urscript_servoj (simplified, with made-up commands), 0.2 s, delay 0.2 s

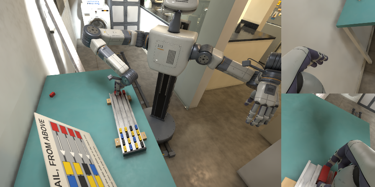R joints 104 32 -122 118 -77 101 42, 385 -229 39, 18 -19 -97, -73 -68 0, 18, tips 16 24 124, 15 69 126, 6 45 62, -10 43 56, -22 42 51. L joints -10 75 48 119 81 -95 18, 407 463 241, 0 0 -100, -100 0 0, 96, tips 15 12 123, 21 -106 124, 4 -106 125, -13 -107 122, -28 -104 102. Torso joints 654. Base. Camera 978 188 663, -70 -28 -66, -43 90 7
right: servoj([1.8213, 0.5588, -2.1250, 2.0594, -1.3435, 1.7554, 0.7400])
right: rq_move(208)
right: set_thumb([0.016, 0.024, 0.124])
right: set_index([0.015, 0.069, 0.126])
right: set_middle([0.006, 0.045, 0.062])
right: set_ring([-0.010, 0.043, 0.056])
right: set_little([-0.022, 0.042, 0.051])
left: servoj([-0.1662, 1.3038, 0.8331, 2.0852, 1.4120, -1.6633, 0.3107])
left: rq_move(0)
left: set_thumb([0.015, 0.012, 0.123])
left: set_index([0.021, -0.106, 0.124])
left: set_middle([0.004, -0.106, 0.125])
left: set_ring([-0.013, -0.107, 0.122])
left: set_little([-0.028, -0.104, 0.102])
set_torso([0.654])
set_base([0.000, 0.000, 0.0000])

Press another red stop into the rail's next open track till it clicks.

right: servoj([1.8182, 0.5547, -2.1257, 2.0530, -1.3415, 1.7559, 0.7373])
right: rq_move(165)
right: set_thumb([0.015, 0.012, 0.124])
right: set_index([0.015, 0.080, 0.125])
right: set_middle([0.006, 0.044, 0.068])
right: set_ring([-0.010, 0.042, 0.059])
right: set_little([-0.022, 0.041, 0.054])
left: servoj([-0.1661, 1.3053, 0.8319, 2.0846, 1.4123, -1.6622, 0.3114])
set_base([0.000, 0.000, -0.0002])
